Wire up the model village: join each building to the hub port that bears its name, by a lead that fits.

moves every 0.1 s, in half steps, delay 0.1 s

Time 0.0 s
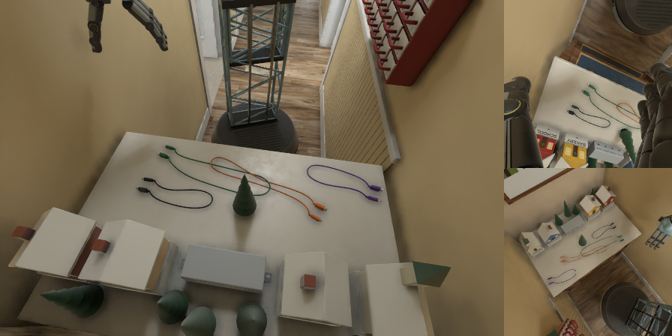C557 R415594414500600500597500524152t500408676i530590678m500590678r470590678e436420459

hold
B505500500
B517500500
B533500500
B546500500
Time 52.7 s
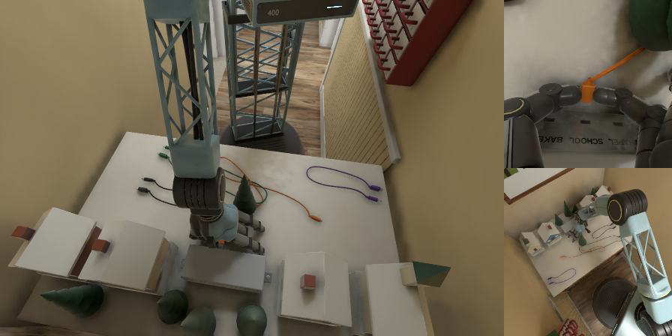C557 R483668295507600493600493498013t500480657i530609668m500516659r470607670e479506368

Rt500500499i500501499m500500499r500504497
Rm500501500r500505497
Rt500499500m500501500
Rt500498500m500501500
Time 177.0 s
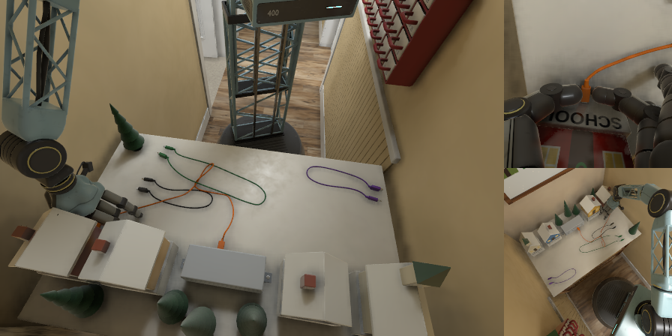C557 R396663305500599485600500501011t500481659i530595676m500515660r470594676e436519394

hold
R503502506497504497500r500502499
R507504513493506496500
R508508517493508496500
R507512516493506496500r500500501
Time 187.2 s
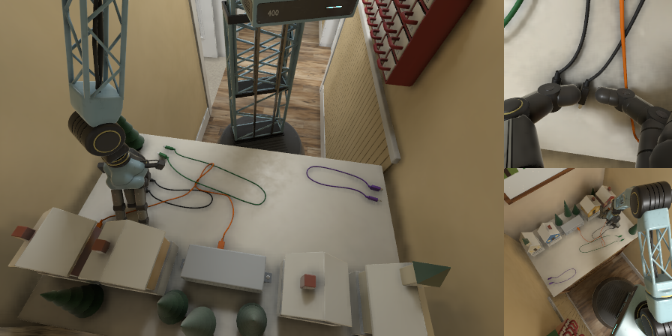C557 R419666332500600501504501400017t500479658i530625657m500519660r470625657e462500380

hold
hold
R501500499
hold
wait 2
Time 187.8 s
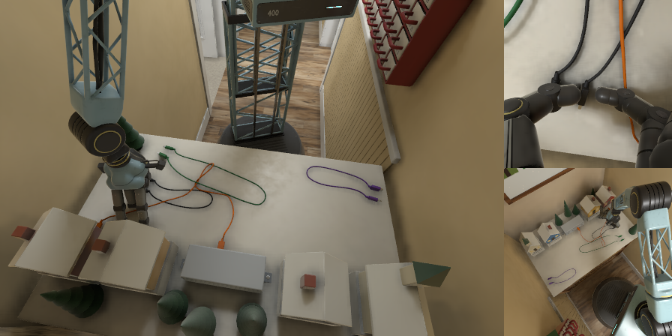C557 R420666332500600501504501400017t500479658i530625657m500519660r470625657e462500379

hold
R503500503
R504498504
hold
R501498501
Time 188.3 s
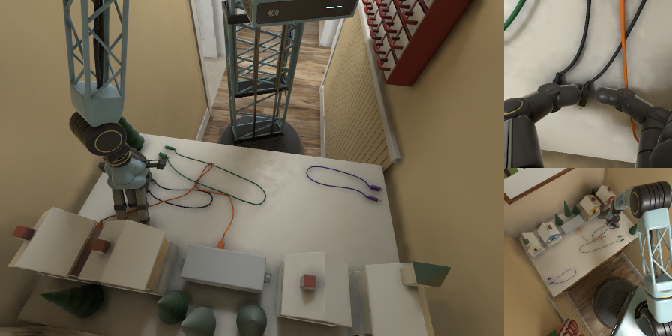C557 R420666332500600501504501400017t500479658i530625657m500519660r470625657e462500380

hold
hold
R497500500t500502500m500498500
Rt500505500m500495500
hold
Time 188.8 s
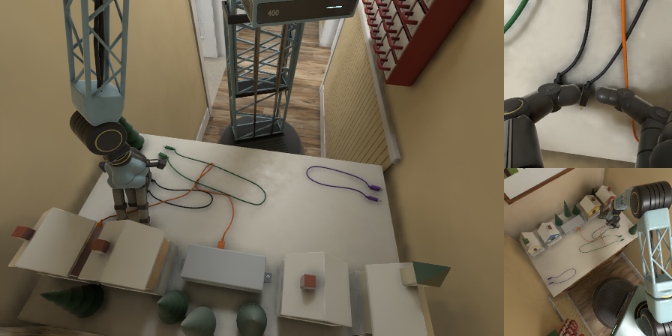C557 R420666332500600501504501400015t500479658i530625657m500518660r470625657e462500380

Rt500504500m500495500
Rt500503500m500495500
Rt500499500m500498500
Rt500500499i500499501m500498498
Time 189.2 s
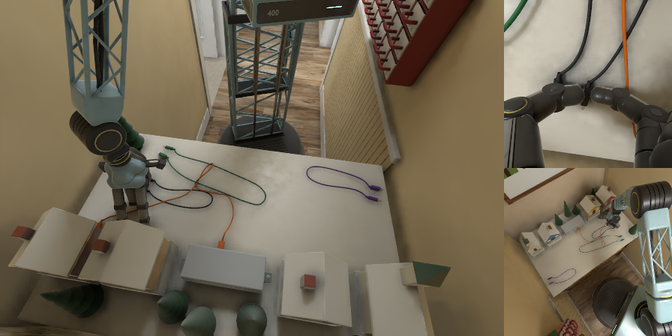C557 R420666332500600501504501400006t500483658i530625657m500513661r470625657e462500380

R499498501t500502498i500494505m500496497r500496503
R490490501500494500500t500504497i500493506m500494496r500492507
R479482504500488500500t500504498i500492506r500493506
R462486509500482500500i500492506m500496499r500492506
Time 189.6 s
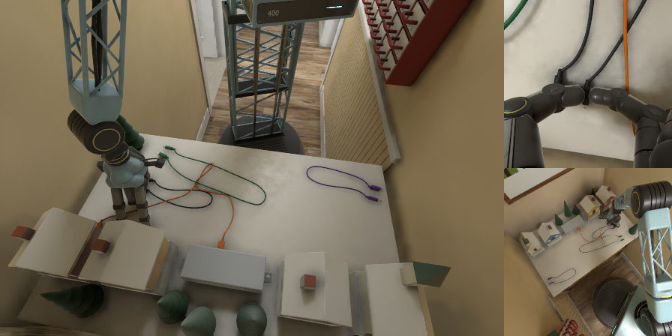C557 R419665332500600501507501400004t500484657i530619662m500511658r470620661e462500380

R452498514500478500500t500504499i500492506m500495499r500492506
R459510509500480500500i500492505m500495498r500493505
R477516503500488500500t500503499i500495503m500496498r500495503
R494512500500494500500t500501499i500502499m500499499r500501499
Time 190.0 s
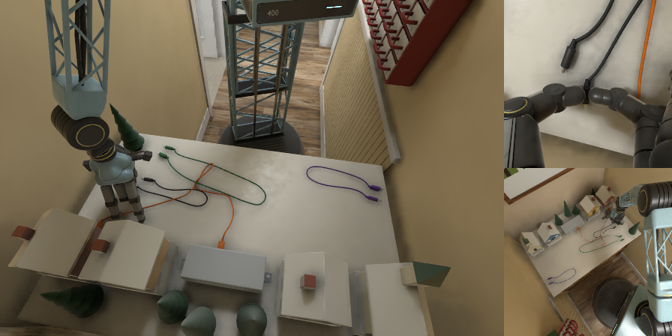C557 R411665334500600501520501402003t500484657i530610668m500511659r470612668e456501384

Rt500499500i500506496m500500499r500504497
Rm500501500r500505497
Rt500498500
Rt500498500m500501500
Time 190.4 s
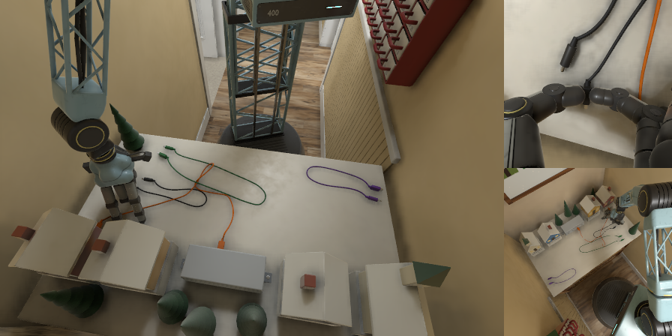C557 R410666334500600501522501403005t500484657i530613666m500512658r470614666e455502384

Rt500496500m500503500
Rt500496500m500504500
Rt500498500m500503500
Ri500504497m500502501r500504497
